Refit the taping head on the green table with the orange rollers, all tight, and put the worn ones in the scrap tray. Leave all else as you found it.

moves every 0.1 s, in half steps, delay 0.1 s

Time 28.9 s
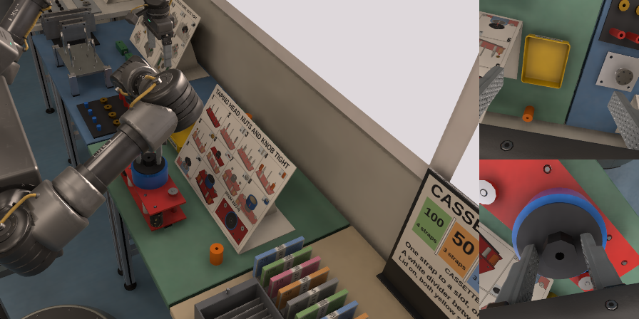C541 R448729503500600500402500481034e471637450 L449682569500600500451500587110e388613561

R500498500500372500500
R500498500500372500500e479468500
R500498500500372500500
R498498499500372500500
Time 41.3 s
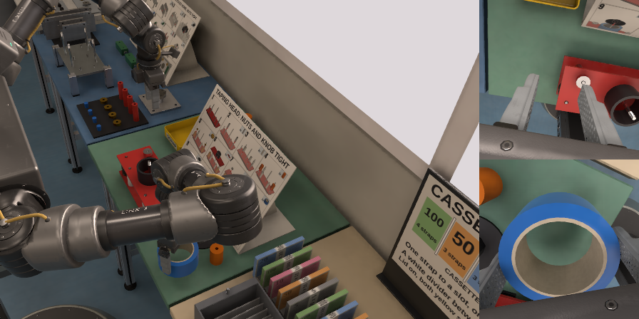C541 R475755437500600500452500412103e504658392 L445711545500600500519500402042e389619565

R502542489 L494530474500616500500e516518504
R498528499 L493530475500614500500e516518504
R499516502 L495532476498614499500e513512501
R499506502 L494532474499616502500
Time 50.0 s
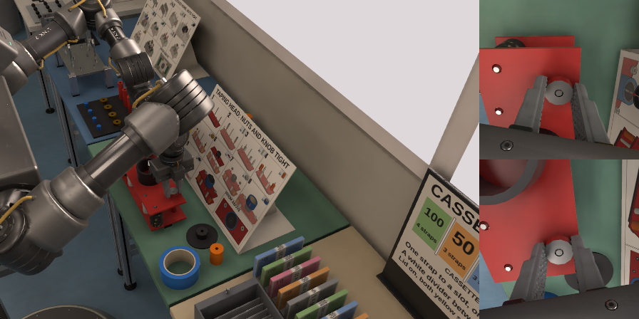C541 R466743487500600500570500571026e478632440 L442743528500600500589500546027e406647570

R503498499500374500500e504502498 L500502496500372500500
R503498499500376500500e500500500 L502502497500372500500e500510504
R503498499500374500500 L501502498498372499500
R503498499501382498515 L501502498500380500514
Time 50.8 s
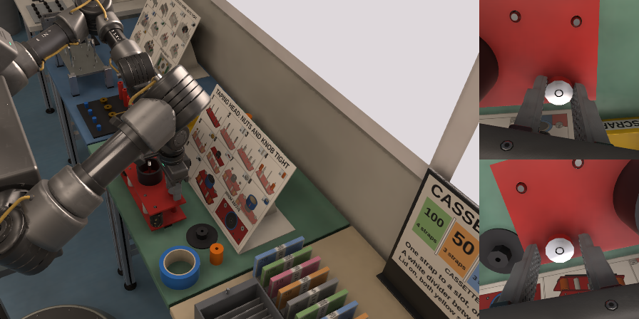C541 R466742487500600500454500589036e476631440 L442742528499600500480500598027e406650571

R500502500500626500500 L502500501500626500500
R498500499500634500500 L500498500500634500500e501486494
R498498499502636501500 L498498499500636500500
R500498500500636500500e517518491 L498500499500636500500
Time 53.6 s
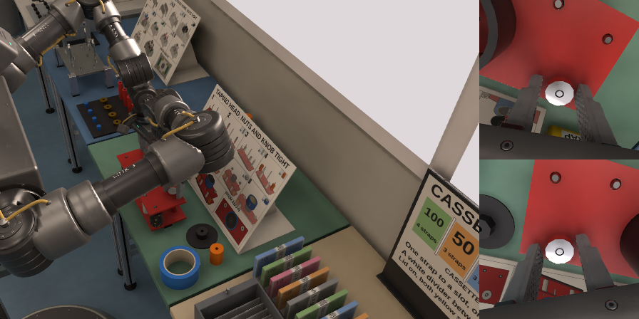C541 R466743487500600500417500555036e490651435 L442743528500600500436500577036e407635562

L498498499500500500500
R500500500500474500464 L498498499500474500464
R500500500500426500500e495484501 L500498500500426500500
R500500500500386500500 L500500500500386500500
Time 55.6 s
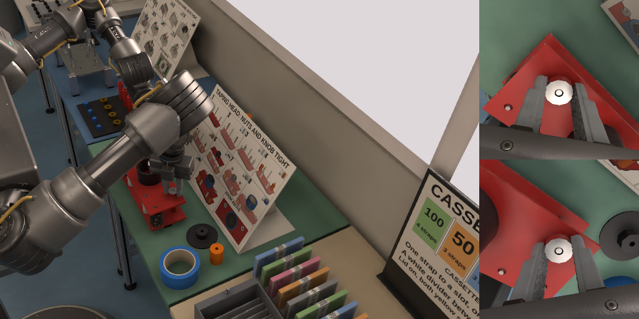C541 R466742486500600499600500501026e478632440 L442742528500600500596500473026e406645568

R502500501503364499500e504500498 L499500497499366502500
R501500503503364499500 L499500497500364500500
R501500503502366501500e501500498 L499500497500364500500e501510503
R499500502500366500500e501502498 L499500497500366500500
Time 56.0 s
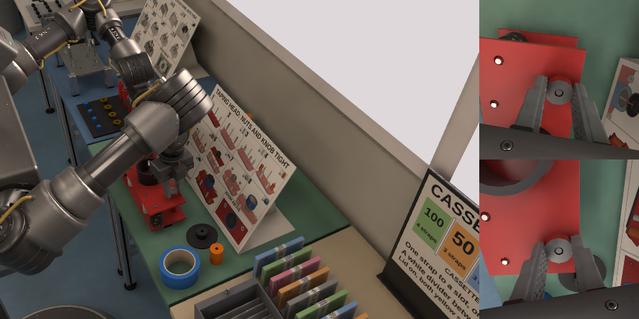C541 R466742486500600500553500585026e477631440 L442742528500600500574500567026e406647570

R500500500500364500500 L499500497500366500500
R500498500500366500500 L499500497500366500500
R500498500500366500500 L501500498500364500500e499508506
R500498500500390500515 L501500498500388500515
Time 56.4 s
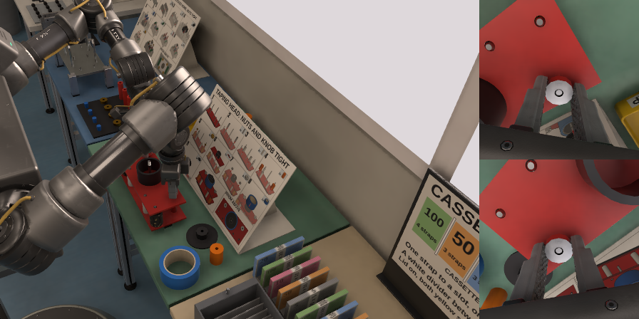C541 R466742487500600500478500598026e475630440 L442742528500600500505500600026e406649570

R498500499500436500510 L501500498500436500510
R498500499500500500500 L501500498500502500500
R500500500500568500500 L501500498500568500500
R501500498500614500500 L500500500500614500500e499488497
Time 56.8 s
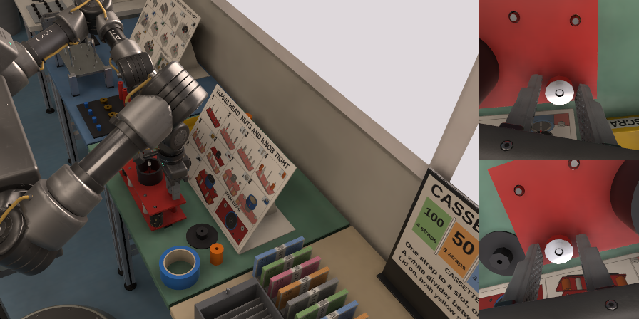C541 R466742487500600500478500598036e475630441 L442742528500600500506500600036e406650570

R500500500502632501500 L500500500498632499500
R500500500500634500500e519518490 L500500500500634500500
R500500500500636500500 L500500500500636500500
R500500500500636500500 L500498500500636500500e502484492
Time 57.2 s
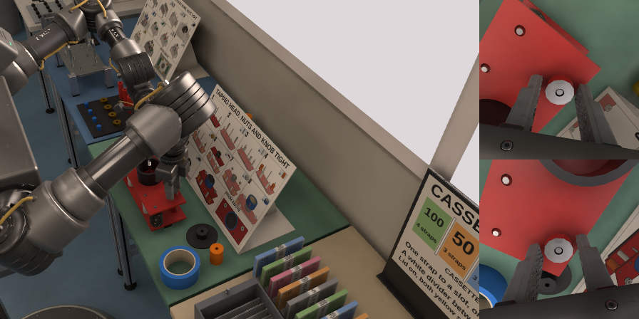C541 R466742487500600500553500585036e479634439 L442742528500600500574500567036e406648570

R500500500500636500500 L500498500500636500500
R500500500500634500500 L500500500500634500500
R498500499500636500500e516522493 L498502499500636500500e501488494
R500500500500636500500 L500500500500636500500
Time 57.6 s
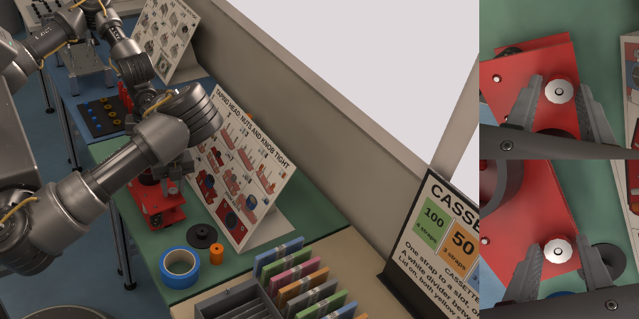C541 R466742486500600500599500512036e483638437 L442743528500600500599500484036e406645569

R500500500500636500500 L500498500500636500500
R500500500500634500500 L498498499500634500500e499486495
R500500500500634500500 L500500500500634500500
R500500500500636500500e511520497 L500500500500636500500
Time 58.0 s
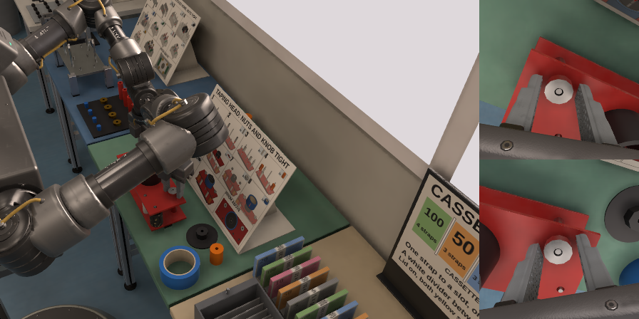C541 R466742487500600500571500429036e486644436 L442742528500600500549500413036e407643567

R498500499500634500500 L500500500500634500500
R498500499500634500500 L500500500498634499500e500486493
R498500499500636500500 L500500500498636499500
R500500500500636500500 L500498500500638500500
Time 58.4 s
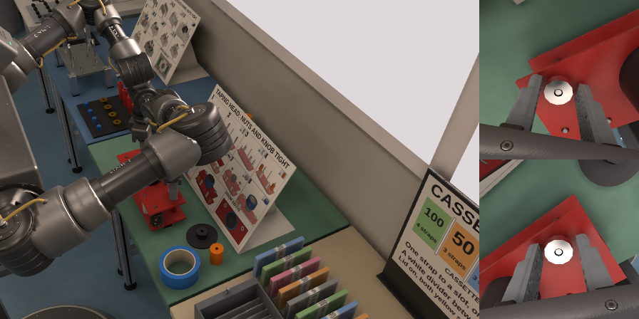C541 R466742487500600501478501402036e488648435 L442742528500600500452500412036e407640566

R500500500500636500500e508520498 L500498500500636500500
R500500500500634500500e499498502 L498500499500634500500
R500500500500634500500 L500500500500634500500
R499498502500634500500e500500500 L498500499500634500500e502484489
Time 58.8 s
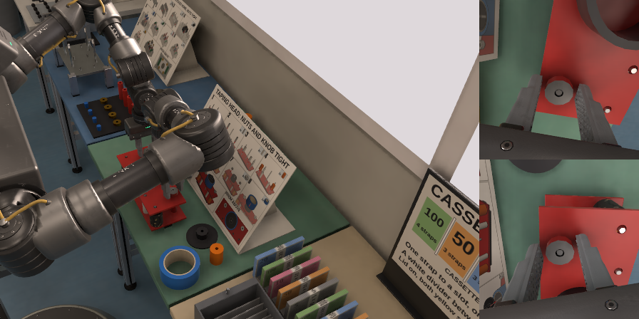C541 R466742487501600500416501446036e489650435 L442742528500600500404500471036e407638565

R500500500501636503500e498496499 L500500500500636500500
R500500500502634501500 L501500498500634500500
R499500497500636500500 L500500500500636500500
R498500499500610500500e505516499 L500500500500610500500
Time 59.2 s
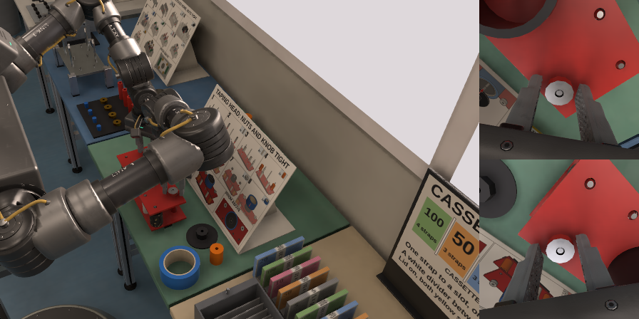C541 R466742487501600500405500532036e490651435 L442742528500600500418500557036e407636563

R500500500499562502500 L499500502500562500500
hold
R500500500500502500500
hold
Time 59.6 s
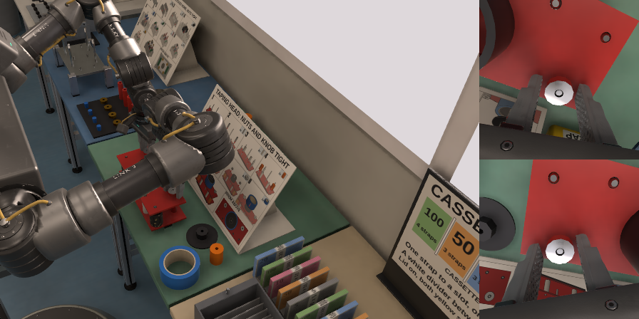C541 R466742487500600500417500556036e490652435 L442742528500600500436500577036e407635563

hold
R500500500500450500464 L500500500500450500464e501498498
R500498500500402500500 L501498498500402500500
R500498500500370500500 L501498498500370500500
R498498499500366500500e489472503 L499500497500366500500
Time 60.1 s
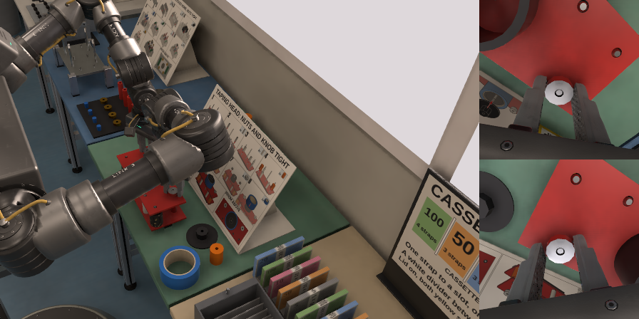C541 R466742487500600500400500498027e489650435 L442742528500600500403500526027e407636563

R501498498500364500500 L499500497500364500500
R501498498501364498500 L499500497500364500500e498508508
R501498498501366498500 L498500499500366500500
R501498498501364498500 L498498499500364500500
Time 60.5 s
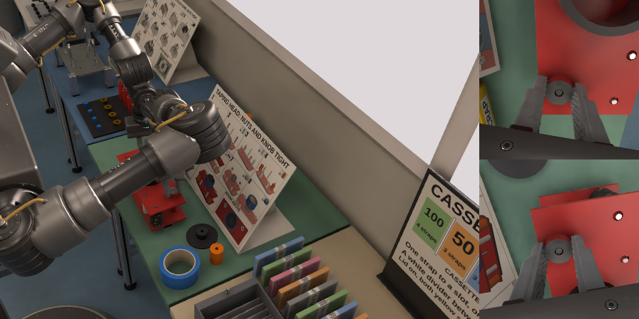C541 R466742487499600500439500421027e487645436 L442742528500600500419500441027e407638565

R503500499501366498500e484472507 L498498499500364500500
R503500499501364498500 L498498499500364500500
R503500499501364498500 L498498499500364500500e499510506
R503500499501366498500 L499498497500366500500
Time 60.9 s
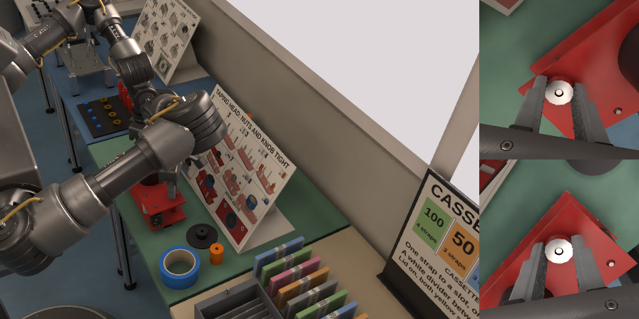C541 R466742487499600500512500401027e484640437 L442742528500600500485500401027e407641567

R503498499501366498500 L499498497500364500500
R503498499501364498500e480472507 L499498497500364500500e499510506
R503498499503364499500 L499498497500364500500
R502498501503366499500 L499498497500366500500
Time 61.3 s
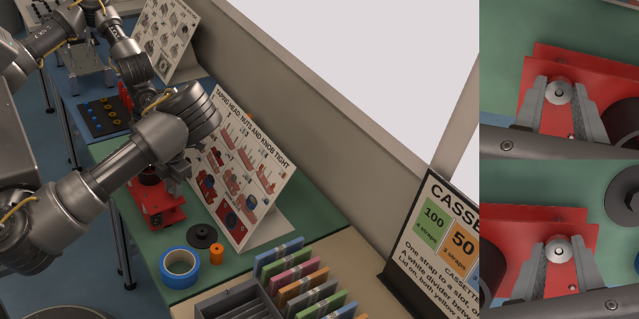C541 R466742486500600500585500448027e481635438 L442742528500600500568500427027e406643568

R502498501503368499500e479474509 L499498497500366500500e500508504
R502498501501364498500 L499498497500364500500
R502498501501364498500e491490504 L499498497500366500500
R502498501500366500500 L499498497500368500500
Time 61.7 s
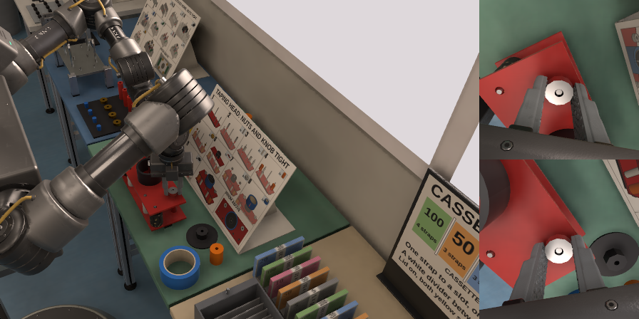C541 R466742486500600500590500544027e477631440 L442742528500600500598500518027e406646569

R500498500500366500500e502502497 L499498497500364500500e500508504
R500498500500366500500 L499498497500366500500
R500498500500366500500e506506497 L499498497500366500500
R500498500500364500500 L499498497500366500500
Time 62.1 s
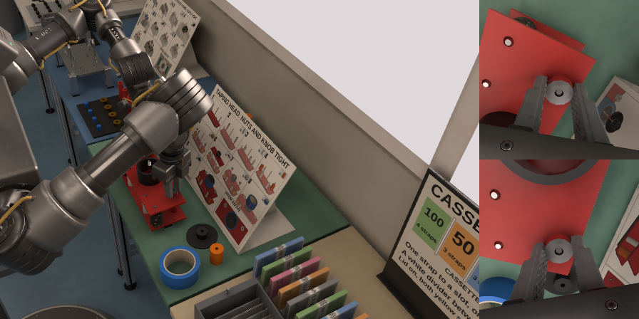C541 R466742487500600500523500597027e477631440 L442742528500600500548500588027e406648570

R500498500500368500500 L499498497500366500500e501508503
R500498500500372500515 L499498497500372500515
R500498500500412500509 L499498497500412500509
R501498498500464500500 L499498497500464500500
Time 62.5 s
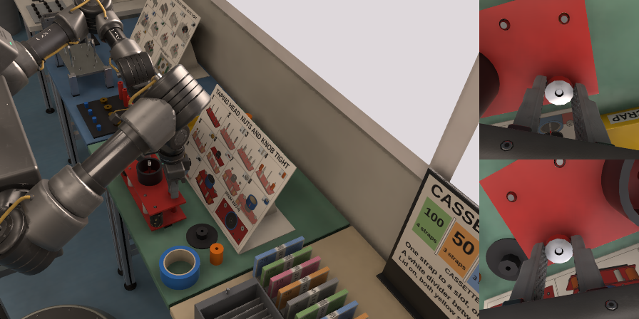C541 R466742487500600500456500590032e475629441 L442742528500600500482500598041e406650571

R501500498500538500500 L500500500500536500500
R500500500500594500500 L502500501500594500500e499490497
R500500500500626500500 L502500501500628500500
R500500500500634500500 L500500500500634500500e500486496
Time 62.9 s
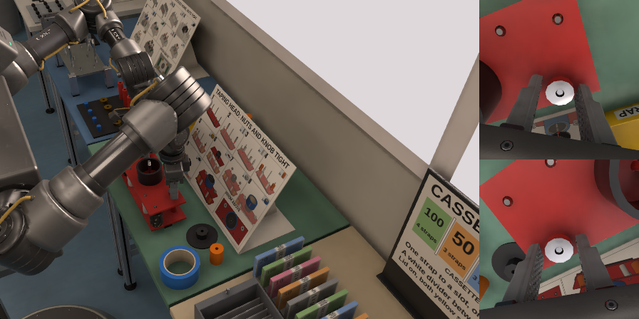C541 R466742487500600500511500599036e478632439 L442742528500600500538500593036e406648570

R499502497500636500500 L498500499500636500500
R498502499500636500500 L500500500500636500500e501486494
R500500500500636500500 L500500500500636500500
R500500500500634500500e516520493 L500500500500634500500
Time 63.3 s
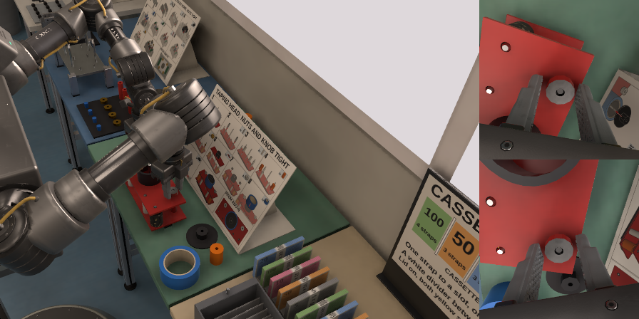C541 R466742486500600500578500562036e482637438 L442742528500600500592500539036e406646569

R500500500500636500500 L500500500500636500500
R500500500500636500500 L500500500500636500500e500484493
R499500502500636500500 L500498500500636500500
R500500500500634500500 L500498500500634500500
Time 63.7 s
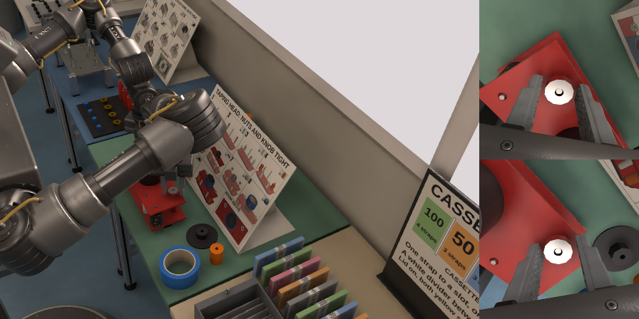C541 R466742487500600500594500467036e485642436 L442742528500600500582500443036e406644568

R500500500500636500500e512520495 L498498499500636500500e501486494
R501500498500636500500 L500500500500636500500
R498500499500634500500 L500500500500634500500
R498500499500634500500 L500500500500634500500e500486493
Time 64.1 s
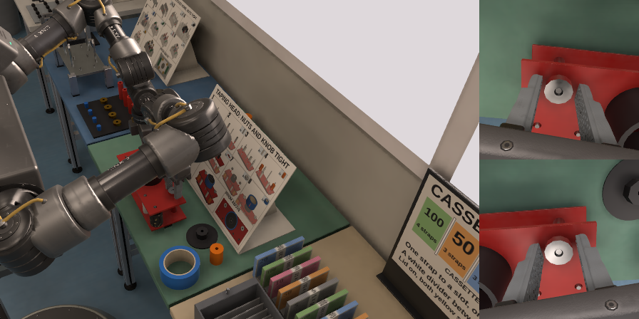C541 R466742487500600501533501406036e488646435 L442742528500600500507500400036e407642567

R500500500500636500500 L500500500500636500500
R500500500500636500500e508520498 L500500500500638500500
R500500500499636502500e499500502 L500498500500636500500
R500498500499636502500 L500498500500636500500
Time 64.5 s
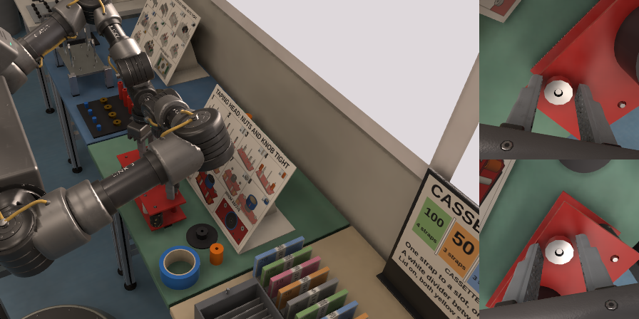C541 R466742487500600501446500416036e489649435 L442742528500600500426500433036e407639565

R500498500500634500500e503506499 L498500499500634500500e501488491
R498500499500634500500e500498500 L498500499499634502500
R501502498500634500500e496494502 L501500498499634502500
R500500500500634500500 L501500498500634500500
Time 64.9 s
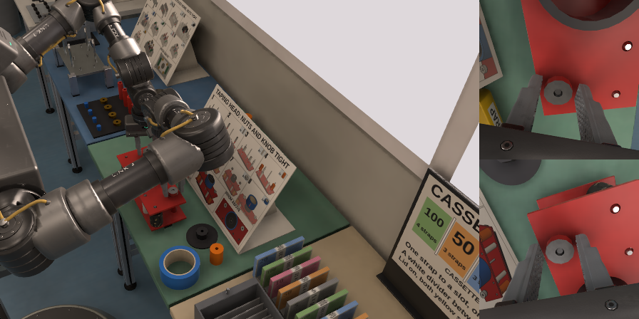C541 R466742487500600500401501489036e489649435 L442742527500600500401500516036e407637564

R500500500500634500500e503508499 L500500500498634499500
R500498500499628502500e501498498 L499500502500628500500
R500500500500586500500 L500498500500586500500
R498500499500538500500 L500500500500538500500
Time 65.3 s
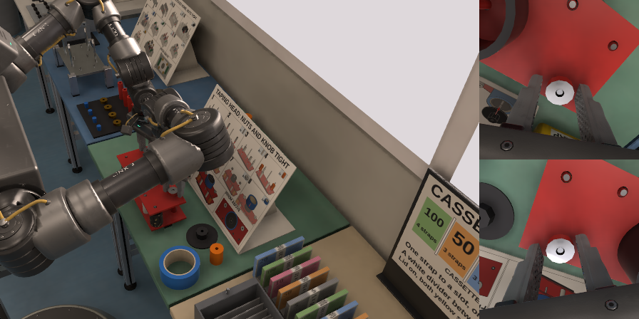C541 R466742487500600500417500556036e489650435 L442742528500600500435500576036e407635562

R498500499500508500500
L500500500
hold
R500500500500474500464 L500500500500474500464
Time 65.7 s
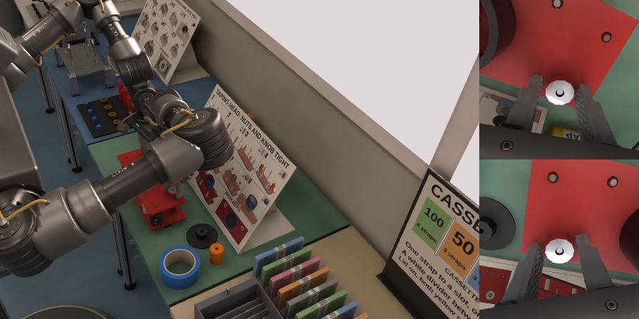C541 R466742487500600500418500557036e489650435 L442742528500600500436500577036e407635563

R500500500500426500500 L500500500500426500500e499500502
R500500500500386500500 L500500500500386500500
R501500498500368500500e490472501 L500498500500370500500
R501500498500364500500 L501498498500366500500
